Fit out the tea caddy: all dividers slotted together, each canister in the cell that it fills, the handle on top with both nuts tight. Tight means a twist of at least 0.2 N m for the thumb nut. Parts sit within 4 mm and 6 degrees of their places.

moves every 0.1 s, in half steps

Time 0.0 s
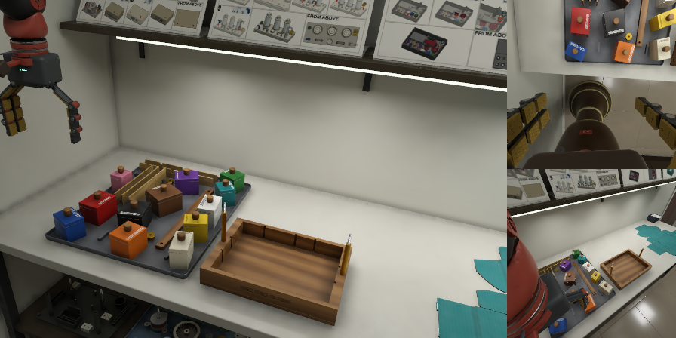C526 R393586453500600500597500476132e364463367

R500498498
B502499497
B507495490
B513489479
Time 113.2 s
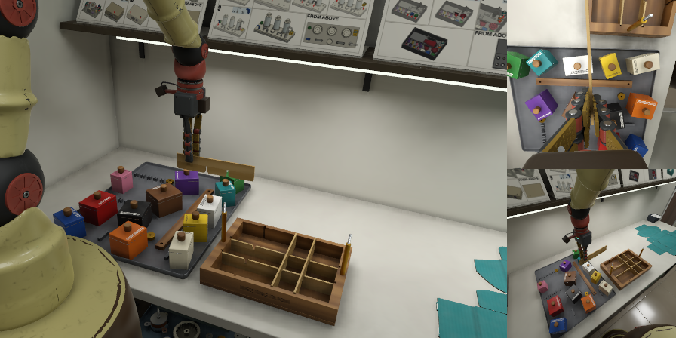C526 R465612496499600500471500404003e437477419

R556490472500540498500
R554490472500540498500
R554492470500540498500
R554494472500542500500
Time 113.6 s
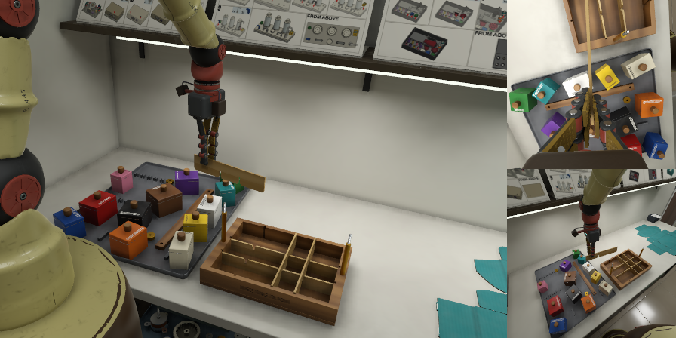C526 R476611491500600500446500416003e441476416

R549496474500542500500
R545498475500542500500
R543498475498540498500
R541498477500540498500
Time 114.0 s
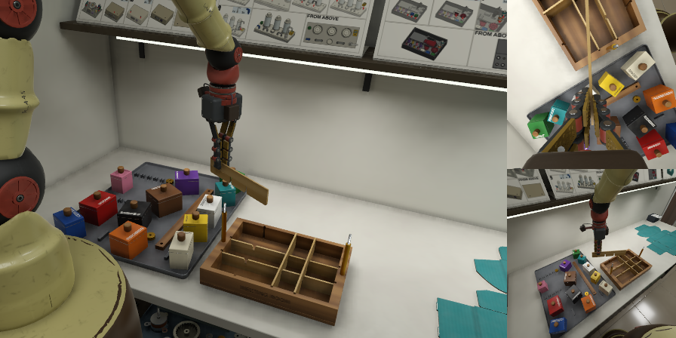C526 R486611487500600500424500435003e445476414

R539498476500540498500
R539498476500542500500
R539498474500542500500
R541498477500542500500
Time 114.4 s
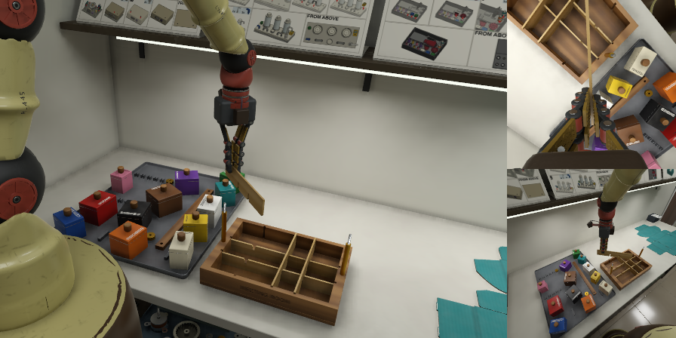C526 R494611482500600500408500460003e448477413

R541500477500540500500
R541498479500540500500
R541498479500540498500
R543498477498542498500
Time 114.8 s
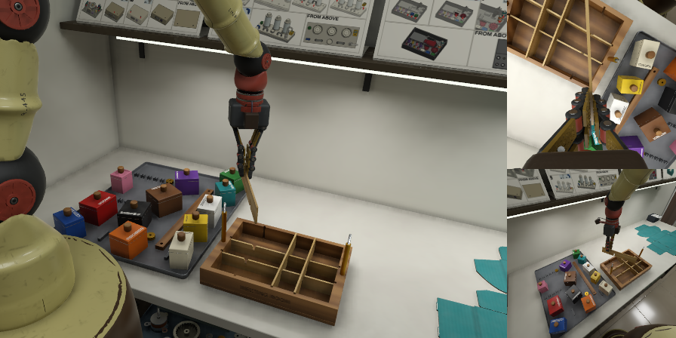C526 R502612479500600500401500487003e452477412

R541500475498542500500
R541504475500542500500
R537520476500540498500
R531538477500540498500
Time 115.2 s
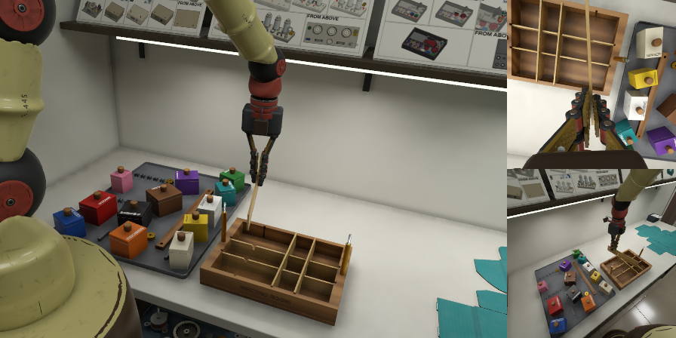C526 R510615474500600500401500516003e456479411

R524564481500536500500
R518584482500532500500
R512600485500520498500
R505598491500510498500
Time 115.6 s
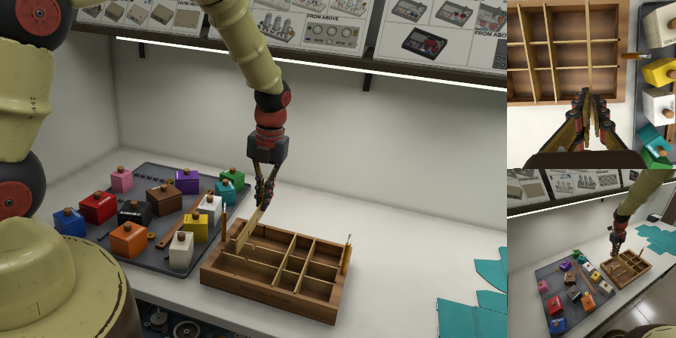C526 R513633472500600499406500534003e463487416

R501578494
R498550496
R498522496
R498506496
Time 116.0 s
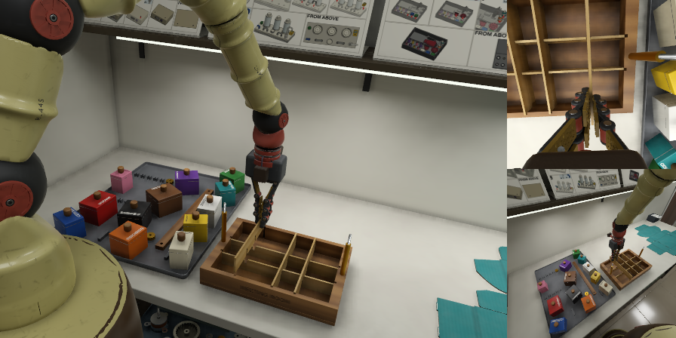C526 R513643471500600500406500535003e467493420

hold
hold
hold
hold
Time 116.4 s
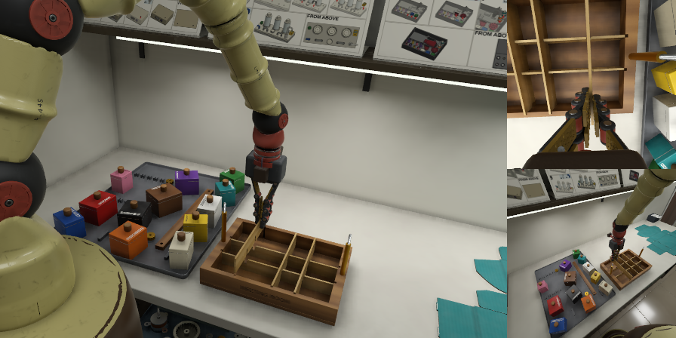C526 R513643471500600500406500535003e467493420

R500500500
R500504504
R500506504
R502504500
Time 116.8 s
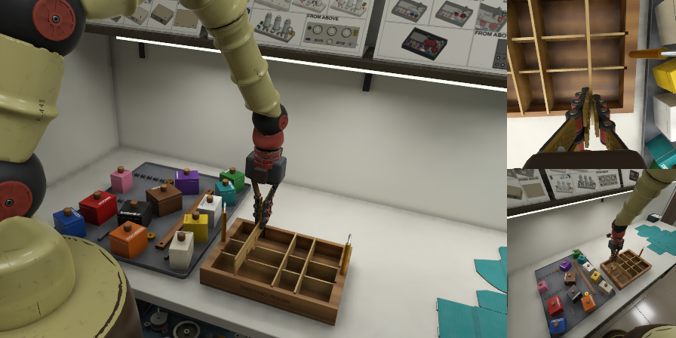C526 R513644472500600499406500535003e468494421

hold
R500498496
hold
hold
hold
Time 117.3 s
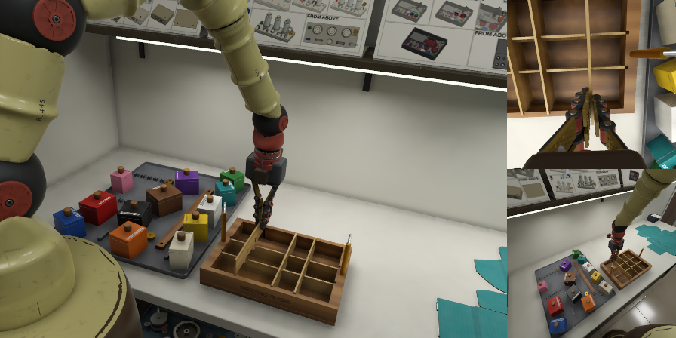C526 R514644472500600500406500535003e468495421

hold
hold
R500498496
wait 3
R498496498
hold
R498498498
hold
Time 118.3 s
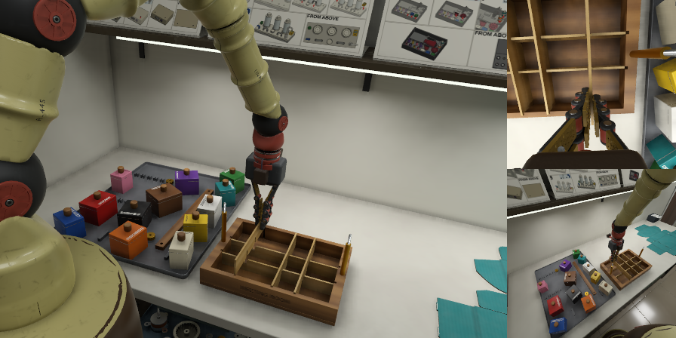C526 R513645472500600500406500535003e468495421

hold
R500498498
R498500496
hold
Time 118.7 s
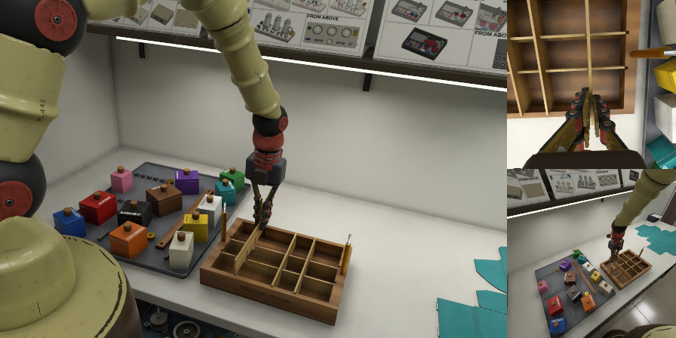C526 R513645472500600499406500535003e468495421

R498500498
R500500498
R500502498
R500502498
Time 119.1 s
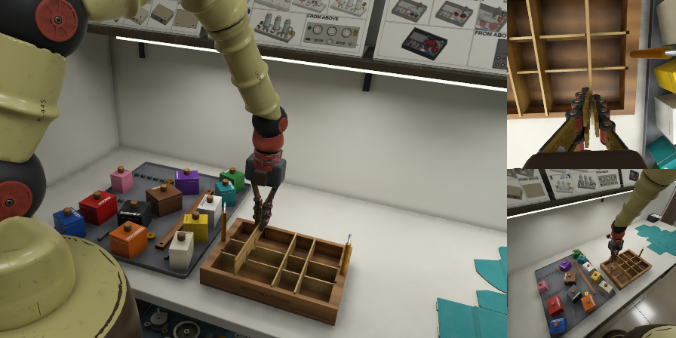C526 R513646472500600499406500535003e468496422

R500502498
R500502498
R500502496
R500504498
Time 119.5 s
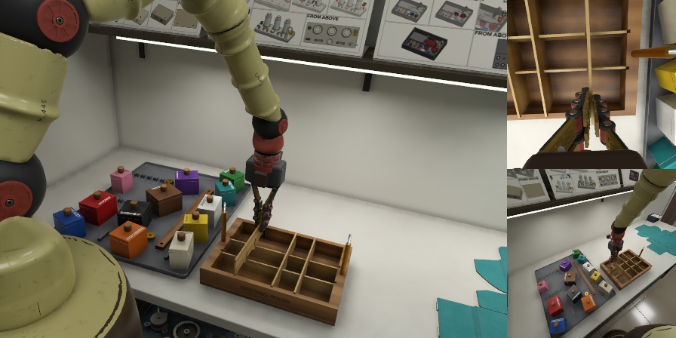C526 R513647472500600499406500535003e469496422

R498504498
R498504498
R500504498
R500506496
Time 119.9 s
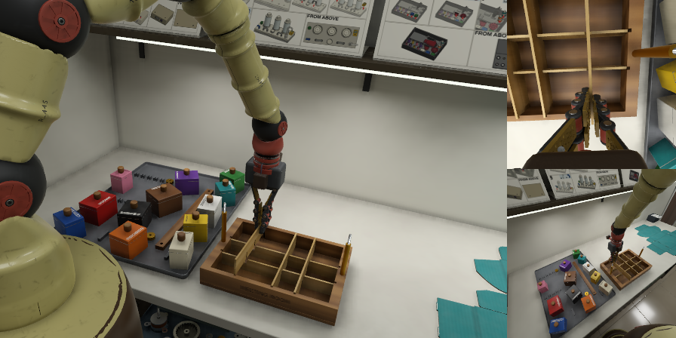C526 R513648473500600499406500535003e469497423

R500508496
R500508496
R500508496
R500506496
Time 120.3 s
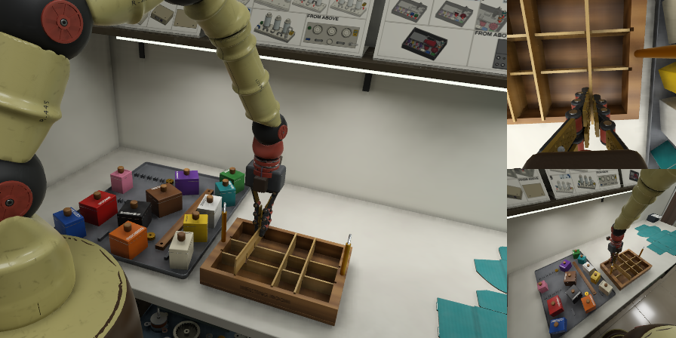C526 R514650472500600499406500535003e470498423

R500506496
R500506498
R498506498
R498506498
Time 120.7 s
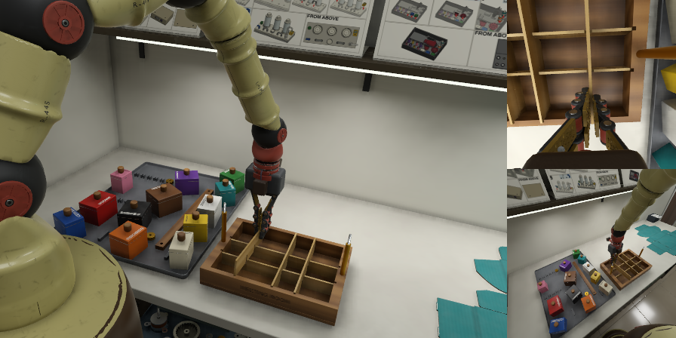C526 R513652472500600499406500535003e470499424

R500496498
hold
hold
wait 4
R500496498502498500500
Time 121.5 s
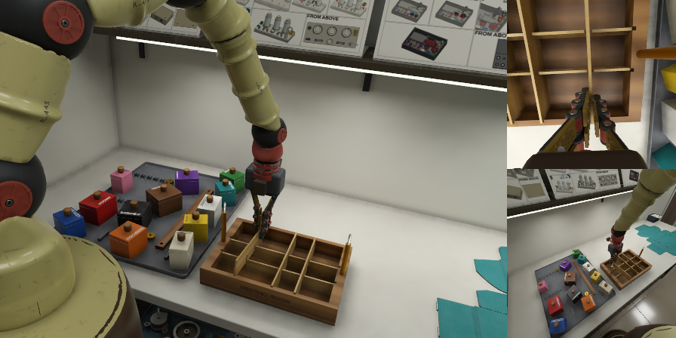C526 R513652472500600500406500535003e470499424

hold
hold
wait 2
R498498498
R498498498502500498500
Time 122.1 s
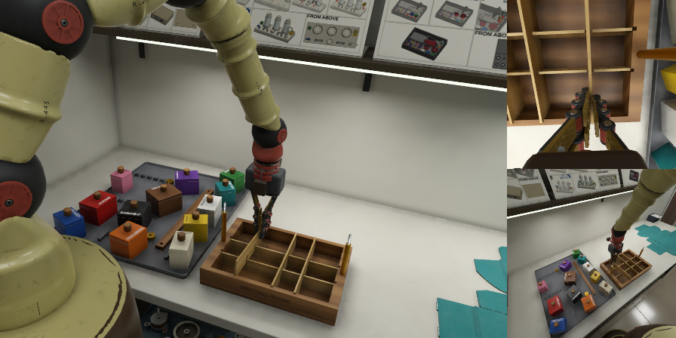C526 R513652472500600500406500534003e470499424

hold
R498498498504500498500
R500496498500500500500
hold
